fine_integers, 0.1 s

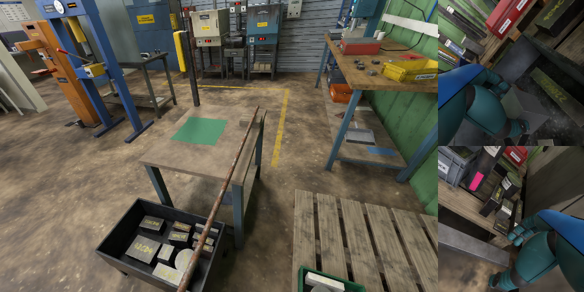R 447 -219 362, 0 0 -100, 100 9 0, 65, tips 15 6 125, 22 87 125, 4 87 125. L 723 198 341, -4 11 -99, -93 -36 0, 44, tips 16 -19 124, 21 -78 126, 5 -78 125. Base. Camera 786 1247 1364, -54 58 -61, 77 63 -8
44685,-21896,36169,21170,23188,-76,6525,1500,648,12485,2150,8658,12534,442,8689,12533,72263,19844,34135,-25306,17459,1441,4406,1583,-1917,12442,2099,-7799,12578,488,-7847,12515,0,0,0

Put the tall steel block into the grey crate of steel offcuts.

44654,-21884,36218,21160,23179,-54,6575,1507,656,12487,2146,8668,12532,448,8745,12539,73573,19958,32741,-25245,17439,1355,2908,1743,-4819,11639,2025,-5929,12131,453,-6782,12218,-3,2,0
